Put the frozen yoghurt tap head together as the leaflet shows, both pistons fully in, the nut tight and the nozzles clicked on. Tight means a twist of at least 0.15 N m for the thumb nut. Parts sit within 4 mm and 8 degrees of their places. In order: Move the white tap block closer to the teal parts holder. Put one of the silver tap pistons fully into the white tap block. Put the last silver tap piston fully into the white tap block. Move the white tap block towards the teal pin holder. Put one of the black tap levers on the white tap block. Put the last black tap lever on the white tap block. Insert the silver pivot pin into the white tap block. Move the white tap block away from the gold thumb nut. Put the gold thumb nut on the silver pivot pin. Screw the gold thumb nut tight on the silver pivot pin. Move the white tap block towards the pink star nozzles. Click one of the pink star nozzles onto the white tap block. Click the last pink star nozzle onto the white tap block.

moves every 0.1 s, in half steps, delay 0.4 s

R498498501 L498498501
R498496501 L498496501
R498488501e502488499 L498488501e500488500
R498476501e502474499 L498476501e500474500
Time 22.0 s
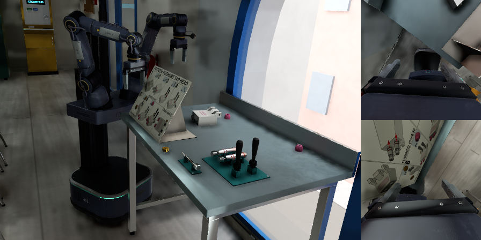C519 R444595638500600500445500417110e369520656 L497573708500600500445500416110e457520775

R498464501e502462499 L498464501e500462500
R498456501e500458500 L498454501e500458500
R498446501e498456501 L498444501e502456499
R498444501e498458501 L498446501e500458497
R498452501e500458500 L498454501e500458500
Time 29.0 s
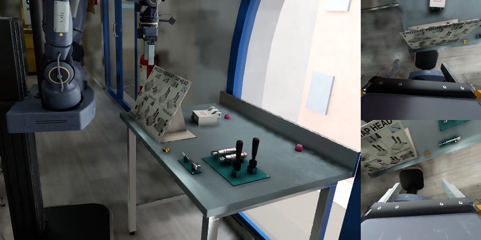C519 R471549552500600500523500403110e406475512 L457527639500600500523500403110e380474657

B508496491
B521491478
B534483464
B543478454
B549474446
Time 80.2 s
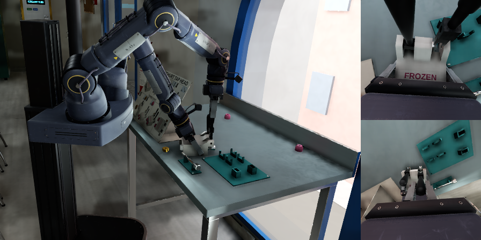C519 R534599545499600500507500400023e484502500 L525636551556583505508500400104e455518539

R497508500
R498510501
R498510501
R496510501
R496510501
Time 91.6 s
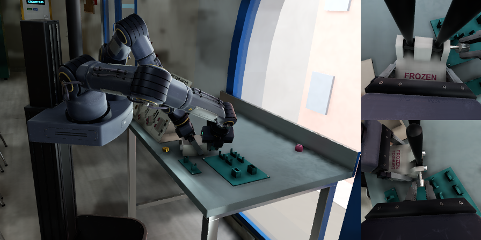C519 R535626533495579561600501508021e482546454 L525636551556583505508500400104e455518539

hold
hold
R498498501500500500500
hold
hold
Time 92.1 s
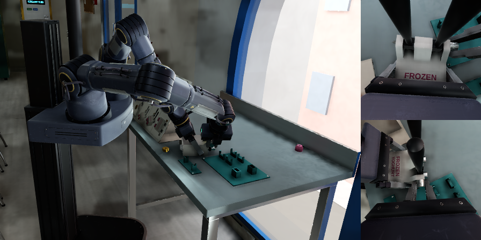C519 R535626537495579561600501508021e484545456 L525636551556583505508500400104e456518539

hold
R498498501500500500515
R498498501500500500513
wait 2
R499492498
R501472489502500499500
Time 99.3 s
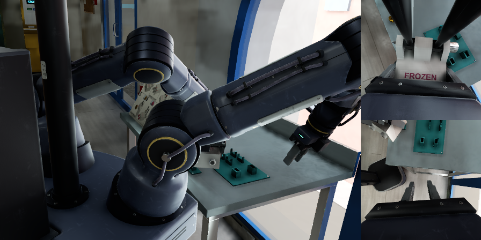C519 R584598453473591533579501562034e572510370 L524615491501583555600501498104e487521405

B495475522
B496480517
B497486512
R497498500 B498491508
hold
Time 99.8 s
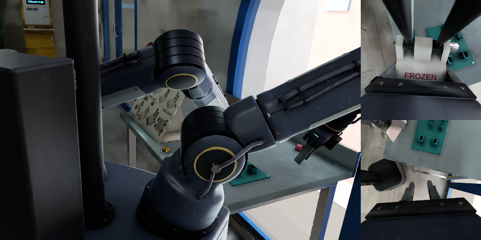C519 R592598456469591529570501571034e589510371 L527615486494583555599501510104e500521397

hold
hold
hold
hold
hold
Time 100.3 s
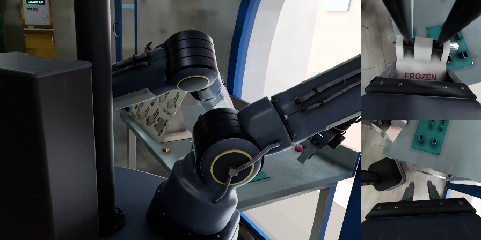C519 R593598457469591529569501572034e592510372 L527615486493584555599501512104e503521395

Le498492507
Le496484514
L497496497e497486518
L499510493e504502510
L501528486502502499500
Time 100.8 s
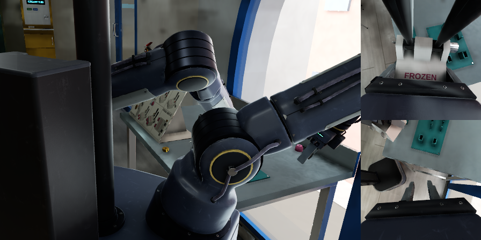C519 R593598457469591529569501572034e592510372 L528615486493583555599501512104e503521396

L503544482
L503552479503502500500
L503546485
L498540491
L497532497
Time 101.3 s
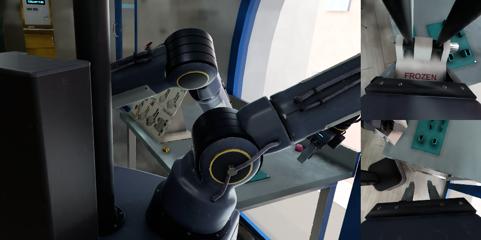C519 R593598457469591529569501572034e592510372 L528622484494583555599500511104e504523397

L499524498e507516515
L499516498e505506515
L496510498e504508507
L495502497
hold
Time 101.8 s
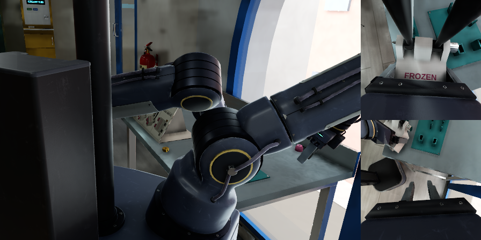C519 R593598457469591529569501572034e592510372 L529634482494583556599501511104e508532398

hold
hold
L499498498
L499504498500500500514
hold
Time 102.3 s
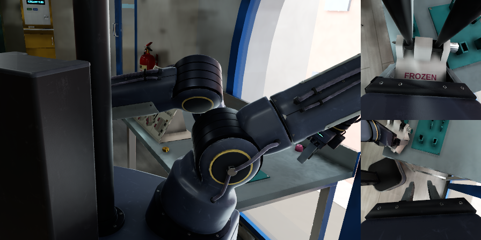C519 R593598457469591529569501572034e592510372 L528636482494583556599500511104e508532398

L499506498
hold
L497498497
L498482489
L501466480
L502458475
L501456470
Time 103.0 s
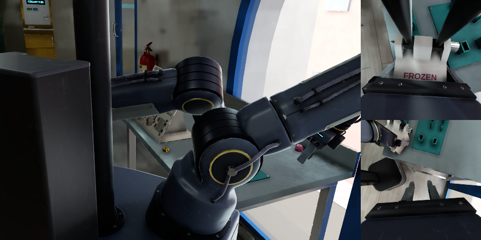C519 R593598457469591529569501572034e592510372 L529637482494583556599500511110e508533398

L502450466
L501442467500500500460
L493428485497502500460
L482416510493502501460
L473412539490502501500
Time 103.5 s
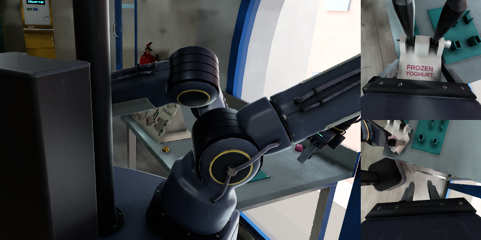C519 R593598457469591529569501572034e592510372 L530626475494583556599500511110e504525391

L467414557487502500460
L462420567484502500460
L456428572484504500500
L455444576484504500500
L450456580482504500500
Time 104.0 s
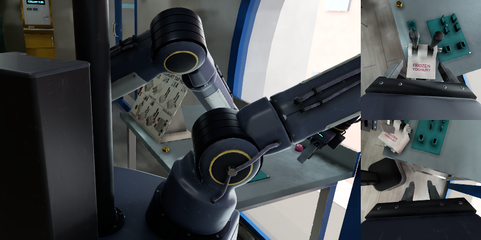C519 R593598457469591529569501572034e592510372 L525605480495587550600501508073e495505399

L447472585479506500500
L445486590479506500500
L447498591479506500500
L447508591480506499500
L448524593480506499500
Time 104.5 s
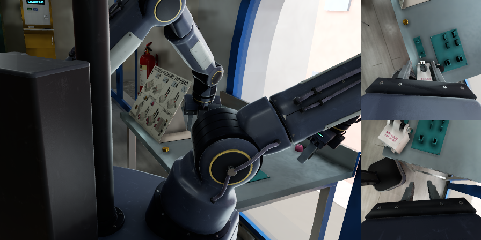C519 R593598457469591529569501572034e592510372 L513591501497594534600502504048e483490426

L451540587480506499500
L456558578483504499500
L459572569485504497500
L466582558487504498500
L469584553487504498500
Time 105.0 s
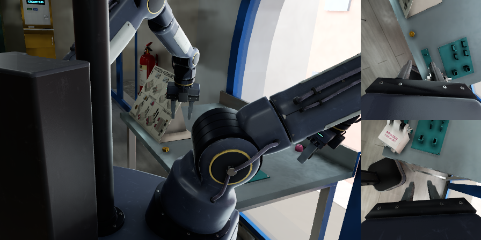C519 R593598457469591529569501572034e592510372 L500596526498599516600502497048e474495456

L472582548490504498500
L476574539493502498500
L484552522496502498500
L492536509
L497516503
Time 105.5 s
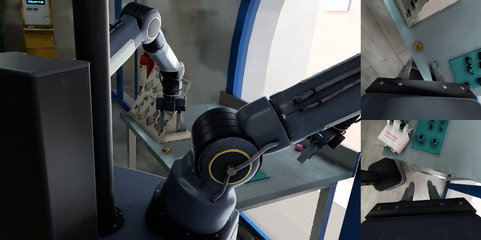C519 R593598457469591529569501572034e592510372 L492615541499600503600501494048e470516479

hold
L499498498
hold
hold
L497500500
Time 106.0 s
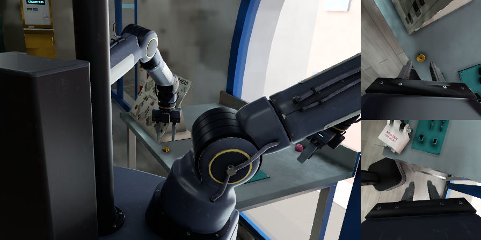C519 R593598457469591529569501572034e592510372 L489626546500600500600500493048e469523483

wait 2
L497518497
L496536498
L497546500
L498540501
L499532498
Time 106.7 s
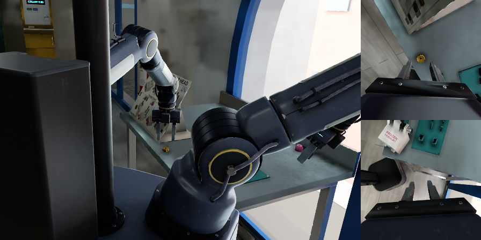C519 R593598457469591529569501572034e592510372 L489628546500600501600500493048e469524484

L499520498500500500460
L497510500500500500460
L497502500500498500460
hold
L499498498500500500460
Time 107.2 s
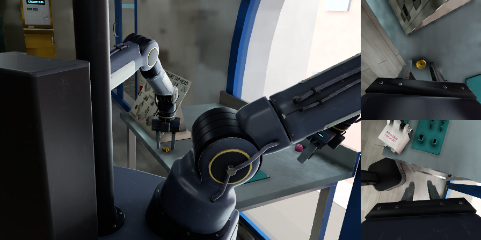C519 R593598457469591529569501572034e592510372 L489638546500600500600500493048e470531486

hold
L497496500
L497478500
L496456498
L498438494500494497500
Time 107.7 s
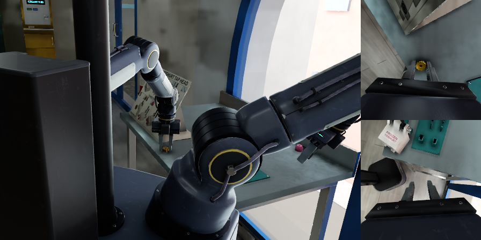C519 R593598457469591529569501572034e592510372 L489638546500600500600500493027e470532486

L500434484498486491500
L503448473496470480500
L507472462494456471500e468448491
L509490458494448468500e468456493
L512496455493446467500e461462497
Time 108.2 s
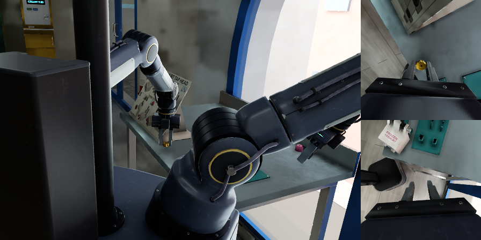C519 R593598457469591529569501572034e592510372 L489628545501600500600499496027e468523484

L510498454488448465500e450468503
L509496455486450465500
L508494454480450464500
L506496455477454464500
L507496457476454466500
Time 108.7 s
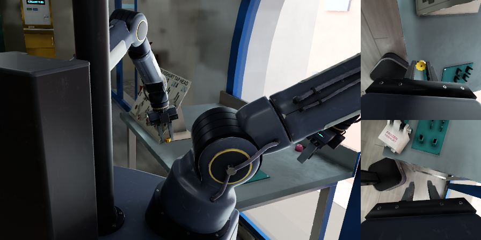C519 R593598457469591529569501572034e592510372 L493623534531595501586472543027e458510482

L507496457474454464500
L507494457470456462500
L505494456469460464500
L507494457466462463500
R496500501500498500506 L507494457463464463500
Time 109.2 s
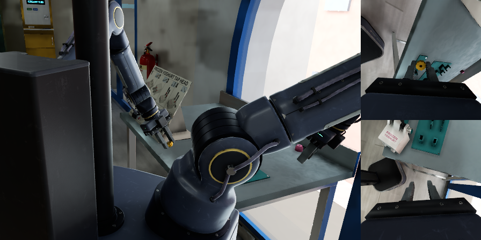C519 R593598457469591529569501572034e592510372 L495622522559581503546463581027e438508486

R482504513501490502500 L507494457460466463500e446544517
R465508527501482504500 L507494457459470462500
R446514544504472507500 L508492454459472462500
R431518557504462510500 L505490454457474463500
R421518565505456512500 L502490453455476463500
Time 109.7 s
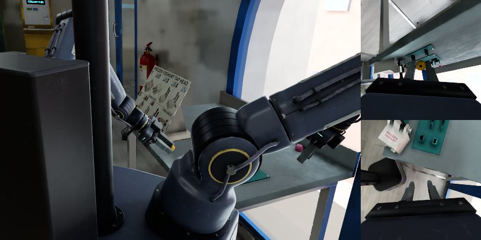C519 R591599458467590528567501574034e593511373 L497621511581558505504486599027e418517491

R420518569505454512500 L503492455453480461500
R424522568505456512500 L505492456453484461500
R427524568505456512500 L503492455450488461500
R430524563504456510500 L506496458452490462500
R432526559505456509500 L513502460456492464500
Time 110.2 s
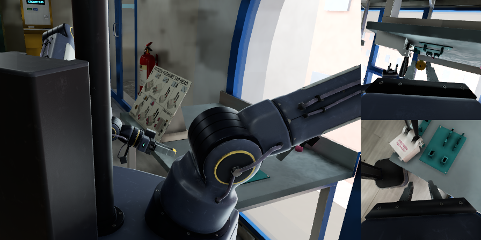C519 R574603474451586517537503593040e598524391 L499619499595530508483529594027e407532495

R440532549505462509500 L526516472471494475500
R449534536504472507500e471558567 L536528487484498487500
R466532522501484504500 L536528496
R479526510501494502500 L526520499
R489514502 L513510500
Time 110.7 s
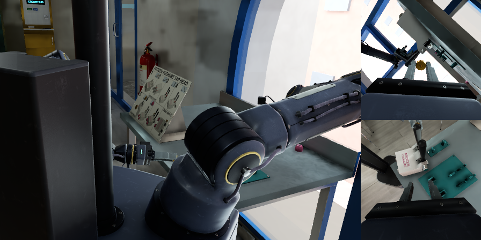C519 R557610490441580499500501600040e592541417 L501619490599503510490567574027e403554497

R495504497
L500500497
hold
hold
R499500498
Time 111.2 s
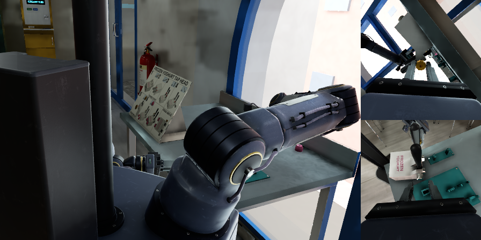C519 R550617494439579493489500599040e590547423 L508625490599501510492570571027e407560498

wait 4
L500498497
hold
hold
hold
R490508495
R482518492
R479522491
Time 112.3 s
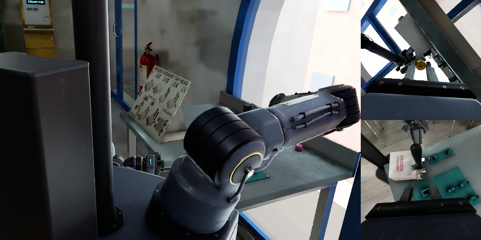C519 R550617494439579494490500599040e590547423 L508625489599501510492570571027e407561498

R482520494
R482520494
R482518494 L502498499
R483518496
R487516498
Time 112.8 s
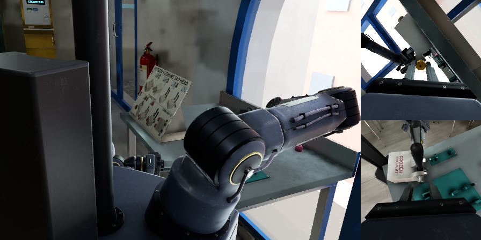C519 R546622493439579494490500599040e590549423 L508625489599501510492570571027e407561498

R493508498
hold
hold
R499498498500500500460
hold
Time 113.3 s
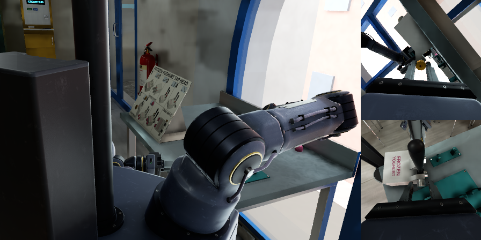C519 R543626492439579494490500599040e589551424 L509625489599501510492570571027e407561498

hold
hold
hold
hold
hold
hold
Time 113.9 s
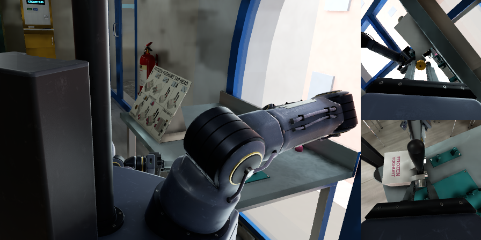C519 R543626492439579494490500599021e589551424 L509625489599501510492570571027e407561498

hold
L503498497495500497500
L509498498466500495500
L514500498433500492500
L516500500407500490500
L514498501397500488500
L511498501400500488500
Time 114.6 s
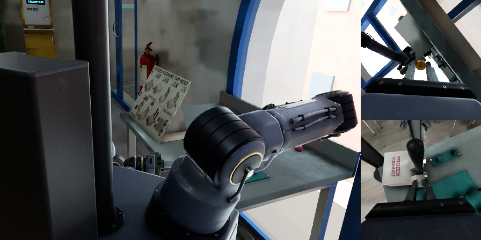C519 R543626492439579494490500599021e589551424 L509625489599500510493574567027e408561498

L508498501424500492500
L504498499500500500500
L502498499573500508500
L502498499611500512500e510496502
L502498499620500513500
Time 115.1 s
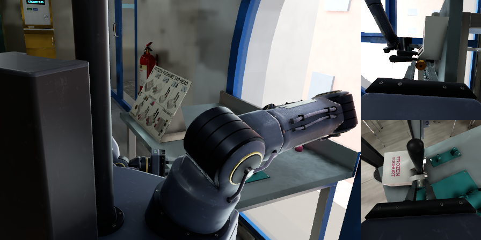C519 R543626492439579493490501599022e589551424 L513625490599499510502599485027e410563498

L502500499618500514500
L502500499618498514500
L502500499624498515500
L502500499621500515500
L503500500619500516500e513496502
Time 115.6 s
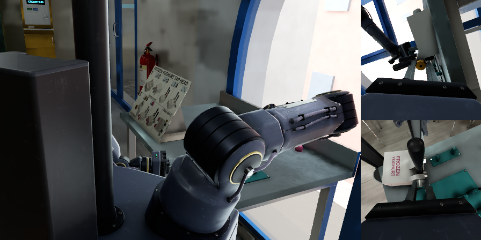C519 R543626492439579494490500600021e589551423 L513625490599500510493574567027e411562498

L503498500618498514500
L503498500621498515500
L503498500618500514500
L501498502620500513500
L501498502620500513500
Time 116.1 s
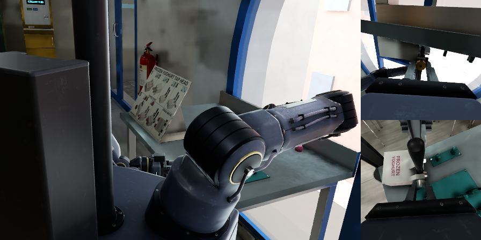C519 R543626492439579494490500599021e589551424 L513625490599500511490472595027e412561498

L503498500621498515500e513498502
L501498502622498513500
L501498502620500513500
L500498500621500515500
L500498500621498515500
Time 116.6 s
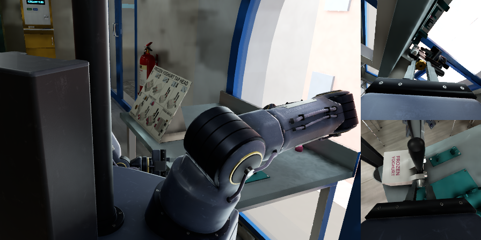C519 R543626492439579494490500600021e589551423 L514625489599500512498402519027e413561499

L502498499612498514500
L502498499572498510500
L500498500530498504500
hold
hold
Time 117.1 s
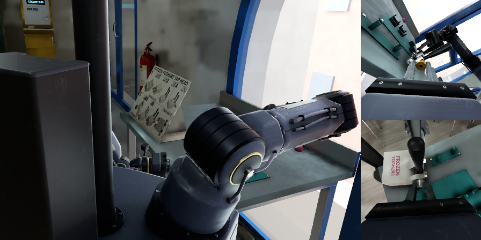C519 R543626492439579494490500600021e589551423 L514625489599499511508436423027e415560499

L501500502501500502514
L503500500501500502508
hold
hold
L499498498497498500500
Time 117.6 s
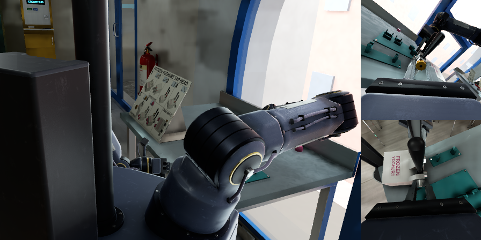C519 R543626492439579494490500600021e589551423 L513625489599499511508446416027e415560499

L495498497461500497500
L492498497414502492500e497494500
L493498498392500488500e497496500
L496498498382500486500
L499498498382500486500
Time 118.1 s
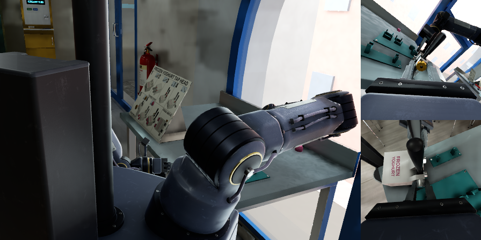C519 R543626492439579494490500599021e589551424 L514625489599499512509443419035e415560499

L499500498380500487500
L499498498383500487500
L499498498382500486500
L500498500382500486500
L502500499385500486500
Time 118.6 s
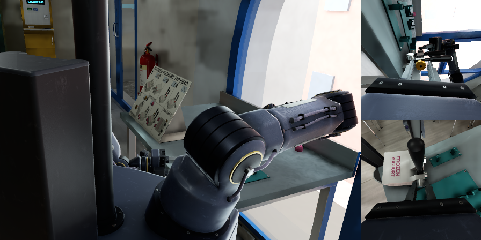C519 R543626492439579494490500599021e589551424 L513625489599500511498402518035e413560499

L502500499380500487500
L500498497380500487500
L499498498385500486500
L499500498381500484500
L499500498379500485500
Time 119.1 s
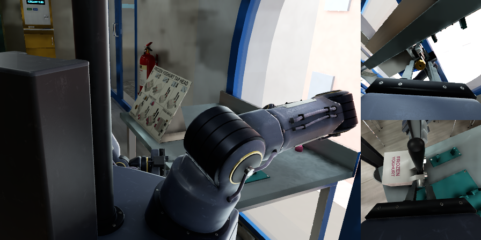C519 R543626492439579494490500599021e589551424 L513625490599500511489472596035e412561499

L499498496382500486500e504498502
L499498496383500487500
L500498497383500487500
L500498500383500487500
L499500498383500487500
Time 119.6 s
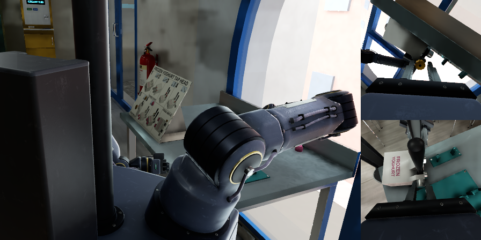C519 R543626492439579494490500599021e589551424 L513625490599500511492565575035e411562498

L499498498383500487500
L500496497382500486500
L502498499382500486500
L500500497382500486500
L499500498380500487500
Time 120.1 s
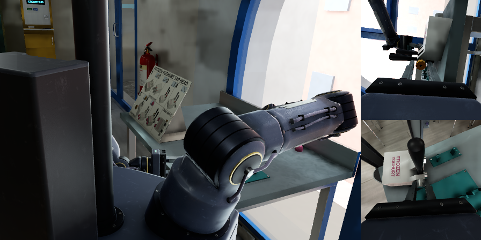C519 R543626492439579494490500599021e589551424 L513625490599500511504594466035e410562498

L499498498383502487483
L499498498423500490500
L499500498469500495500
hold
L499498498503500500500
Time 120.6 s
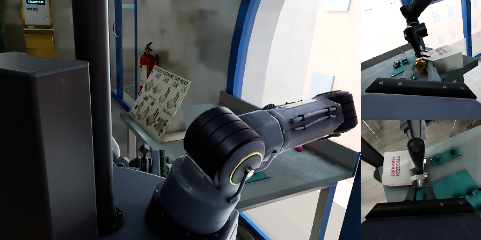C519 R543626492439579494490500599021e589551424 L513625489599500511511512401035e409563498

L499498498539500506500e507494502
L499498498586500511500
L500498500612500514500
R500498497500498500500 L500498497618500514500
L499498498617500513500
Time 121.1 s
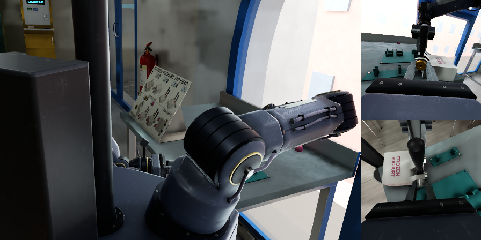C519 R542626492439579494490500599021e589551424 L513625489599499511511501401027e409563498

L499498498620500513500
L500498500618500514500e510496502
L500500500617500513500
L500500500621500515500
L499498498618498514500
